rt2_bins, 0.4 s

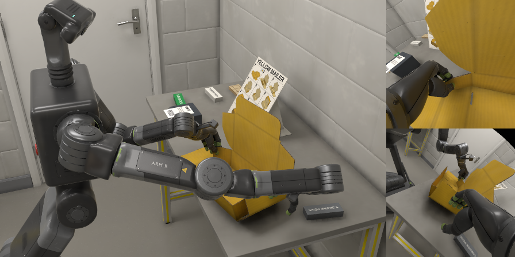R 551 -275 922, -6 20 -98, -27 94 20, 58, tips 15 10 124, 21 83 125, 4 83 126, -12 85 122, -27 86 109. L 501 142 852, 31 -16 -94, -62 -78 -7, 0, tips 15 -45 122, 21 -56 124, 4 -60 123, -13 -55 122, -28 -57 110. Base. Camera 20 -1186 1802, 24 82 -51, 95 -30 -3

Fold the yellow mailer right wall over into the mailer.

0 130 132 126 128 128 128 101 128 128 128 128 128 128 128 128 128 128 128 128 128 128 128 128 128 128 128 128 128 255 128 128 128 128 128 128 128 128 128 128 128 128 128 128 128 128 128 128
